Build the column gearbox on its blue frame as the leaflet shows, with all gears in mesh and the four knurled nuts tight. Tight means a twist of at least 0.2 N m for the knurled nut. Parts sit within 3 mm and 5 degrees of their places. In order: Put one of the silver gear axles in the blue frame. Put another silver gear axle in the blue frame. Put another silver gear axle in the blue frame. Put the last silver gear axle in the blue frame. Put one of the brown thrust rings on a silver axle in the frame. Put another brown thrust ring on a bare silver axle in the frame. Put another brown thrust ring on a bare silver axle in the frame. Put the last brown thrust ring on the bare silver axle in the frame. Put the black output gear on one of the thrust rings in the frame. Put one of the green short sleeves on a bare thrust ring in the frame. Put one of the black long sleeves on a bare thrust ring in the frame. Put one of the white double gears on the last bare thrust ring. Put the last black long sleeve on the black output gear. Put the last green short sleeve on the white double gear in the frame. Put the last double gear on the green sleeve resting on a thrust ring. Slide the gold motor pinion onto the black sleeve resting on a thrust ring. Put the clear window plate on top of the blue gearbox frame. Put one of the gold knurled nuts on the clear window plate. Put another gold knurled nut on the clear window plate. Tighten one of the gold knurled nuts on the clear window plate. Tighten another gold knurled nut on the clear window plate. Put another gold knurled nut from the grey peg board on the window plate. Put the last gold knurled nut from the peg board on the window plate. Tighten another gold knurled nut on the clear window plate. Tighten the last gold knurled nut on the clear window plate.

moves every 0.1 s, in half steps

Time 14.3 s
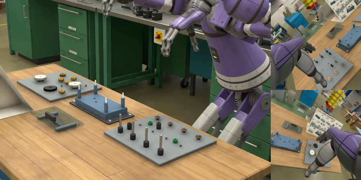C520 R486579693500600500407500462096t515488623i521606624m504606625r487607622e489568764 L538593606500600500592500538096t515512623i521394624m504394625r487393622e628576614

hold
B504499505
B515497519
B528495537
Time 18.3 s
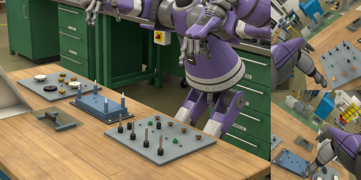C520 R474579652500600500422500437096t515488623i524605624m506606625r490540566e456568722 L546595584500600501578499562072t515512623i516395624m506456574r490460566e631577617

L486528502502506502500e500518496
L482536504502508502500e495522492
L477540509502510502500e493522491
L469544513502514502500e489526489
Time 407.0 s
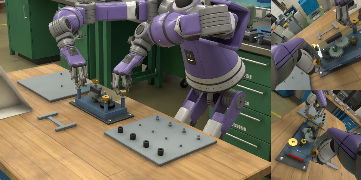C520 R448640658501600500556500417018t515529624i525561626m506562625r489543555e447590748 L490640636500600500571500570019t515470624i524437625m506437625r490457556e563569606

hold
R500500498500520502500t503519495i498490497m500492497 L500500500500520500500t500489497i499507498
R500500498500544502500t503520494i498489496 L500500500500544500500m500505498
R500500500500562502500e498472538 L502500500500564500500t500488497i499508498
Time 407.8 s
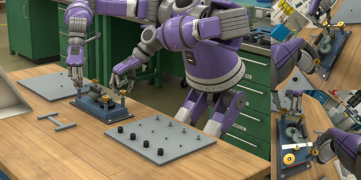C520 R448640658499600500490500401017t515529624i525560626m506562625r489543555e447582756 L491640636501600499600499506018t515469624i524437626m506437626r490457556e578570603

R500502500500572500500 L500500500502572500500t501484495i499511497m500509497
R500500500500570500500 L500500498500568502500
R500500500500570500500 L498500498500568502500e499550490
R500502498500578500500 L498502500500576500500
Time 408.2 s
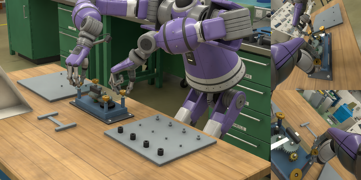C520 R448640658500600500442500419017t514529624i525560626m506562625r489543555e447581751 L490640636500600500590500456018t515470624i524438626m506438626r490457556e580573602

R502502498500586500500e507494435 L500502500500586500500e467576494
R502500500500594500500 L500502500500596500500
R500502498500600500500t505520494m500491496e517496414 L500502498500600500500
R502502498500590500500 L500502500500590500500
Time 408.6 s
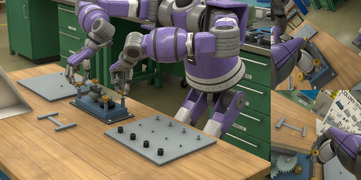C520 R447640658500600499404500474017t514529624i525560625m506562625r489543555e449580736 L490640636500600500543500410018t515470624i524438626m506438626r490457556e570585602

R502500500502574500500 L498502500500574500500
R502500498502554500500t502510497i498495498m500496498 L498500500498554498500t501491498i499505499m500504499
R502500498502534500500t499500500i500499500m499500500 L500500500498534498500t500499500i500499500m500499500
R502500500502506498500t500499500i500501500m500501500 L500502500498506500500t500501500
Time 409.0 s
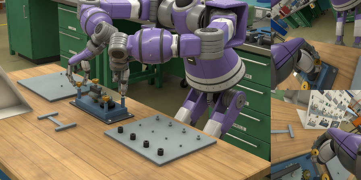C520 R447640658499600500401499515019t513528624i525561625m506563625r489543555e452582726 L490640636500600501502501400019t516471624i524437626m506438626r490457556e559588605

R502502500502472498500t501498500i500501500m500501500e492492523 L500502500498472500500t499501500i500498500m500498500e523492491
R502502500500436498500t501498500i500502500m500502500 L502502500498436498500t499502500i500498500m500498500
R502500500500406500500t500497500i500503500m500502500e477488583 L502500500500406498500t500502500i500497500m500497500
R502500500500398500500t500494500i500509500m500507500r500499504 L500498500500396500500t500506500i499493500m500493500r500502504
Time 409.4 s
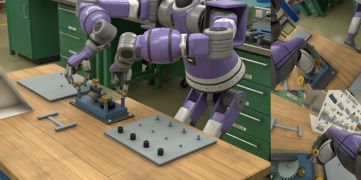C520 R448640658500600500401500483023t514526624i525563626m506565626r489543555e449580736 L490640636501600499534499406023t515473624i525435626m506435626r490457556e569586602

R500500502500404500500t501497500i499508500r500499505 L500498500500404502500t500504500i499494500r500503506e566458493
R498500502500412498500i499505500m500504500r500500506 L500498500500414502500t500502500i499497499m500496499r500503507
R498500502500418498500r501499506 L500498500500418502500r500501506
R498502500500426498500e497498547 L502502502500424502500r500500504
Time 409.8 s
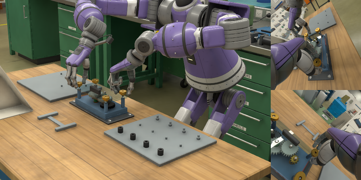C520 R448640658499600501441501419033t515523624i524571626m506571626r490542562e447581751 L490640636501600499590499456033t515477624i524430625m506429625r490460563e580577601

R498500500498428498500r501498504 L502500502500426500500
R498498500500426498500r500499502e500498522 L502500502502426500500r500500501e496506500
R498498500500424498500 L498498500500424502500r500500501
R498500498500422498500 L498500500500422502500
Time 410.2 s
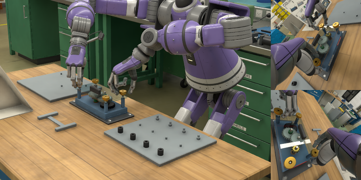C520 R448640658499600501493501400033t515523624i524571626m506571626r490540566e447581755 L491640636500600500600500509032t515477624i523430625m506429625r490460565e580577601

R498502500500418498500e498526482 L498500500500418500500
R498500500500414500500 L498500500500412500500
R498500498498410500500 L498500500500408498500e414492520
R500500498500400500500 L498500500500400498500
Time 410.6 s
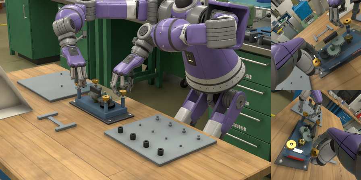C520 R447640658499600500552501415033t515523624i524571626m506571626r490540566e446587748 L490640636500600501575500567032t515477624i523430625m506429625r490460566e566577604

R500500498500388500500 L498502500500388498500e392498538
R500502500500384500500e529508380 L500504500500386498500e395476550
R502500500500384500500 L500500502500384496500e401440565
R502498500502404502500 L500498500498402496500e423432565
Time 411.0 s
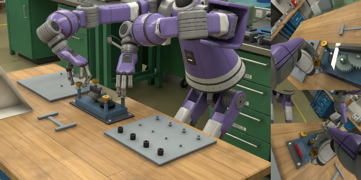C520 R447640658501600498598499482033t515523624i524571626m506571626r490540566e452589725 L490640636499600501501499600032t515477624i523430625m506429625r490460566e545571614

R502502500502424502500t500503500i500496500m500497500 L502500500498424498500t500498500m500501500e449452550
R500498500502448504500t500505500i500494500m500494500 L500498500500448500500t500495500i500503500m500504500e473474529
R498498500502472504500t500505500i500494500 L500498500500472500500
R498500500502486502500t500505500i500493500m500494500 L500500502500488498500t500496500m500504500e491496509
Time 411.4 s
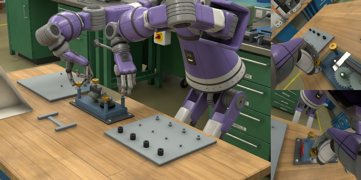C520 R448640658501600499597500523024t515527625i524565626m506566626r490540566e459589711 L490640636499600500461500592026t515473624i523432625m506432625r490460566e538565621

Rt500505500i500493500m500494500 L500500502500496498500t500496500i500503500m500504500
Rt501500500i500498500m500494500 Lt500501500i500503500m501504500
Rt500499500i499499499 Li500503500m501504500
R498502500500504502500t501508498i498493498m500497498 L500500498500502500500i500504500m501500500
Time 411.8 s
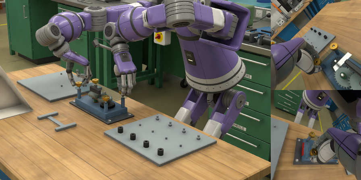C520 R448640658501600499597499525021t515527625i525564627m506562626r490540566e460589710 L490640636500600500459500591023t515472625i524434625m506435625r490460566e537565621

R498502500500522502500t501516496i498489497m500495497r500500497 L498500500500522500500t500493499i500501500m500502499
R498502500500546502500t502521493i498487496m500492495 L498500500500548500500t501488497i499502499m499504498r500500497
R498502500500578500500i498487496r500500497e453502588 L500502500500578500500t500490498m499503499e540480476
R498502502500604500500r500500497 L500502500500602500500t500491498i499504499m500504499r500500497
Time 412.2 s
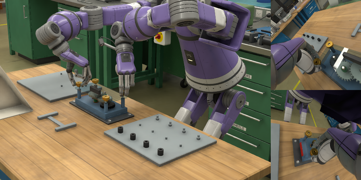C520 R448640658499600500600501502017t513530624i524563626m507561625r490540563e454589720 L490640636500600500482500598020t516470624i523435625m506436625r490460565e541563619

R498500502500616500500 L500500500500614500500t499489497i500505499m500504498r500500497e582486455
R500500502498618498500t505518495m499492497r500500497 L502500498502616500500t499488497m500505498e597492453
R500500502496614498500 L502500498500612500500t500486496i500506499m500506498r500500497
R500500502498604498500r500501497e491462585 L500500500500602502500t500484495i499506498m500507498r500499497e595510463
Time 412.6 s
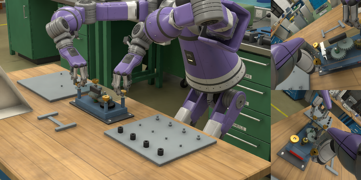C520 R447640658499600501568501427017t513530624i524562626m506561625r490540560e447588746 L490640636501600500561499580019t516470624i524436625m506437624r490460561e560561610

R502502502498596498500 L500500500502594502500t500484495i499507498
R502502502498584500500 L500500498502582502500t500483495i499508498m500509497r500499497
R502500502498576500500t506519494m500494497r500501498e504452520 L500500498500576500500e549498493
R504500500498572498500e506450503 L500500500500570500500e522492502
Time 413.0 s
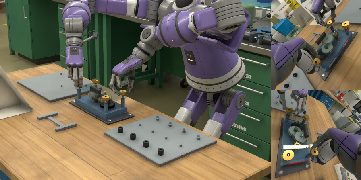C520 R447640658499600501501501400017t513529624i524562626m506560625r490541557e447578754 L490640636501600500598499518018t516469624i524437625m506437625r490458557e575562606

R504502502498564498500 L500500500502564500500r500499499
R504502500500560500500e504474485 L500500500502560500500e512500499
R504500500500560500500 L500500500500558502500e515534488
R504500500500562500500 L500500500498562502500e512566481
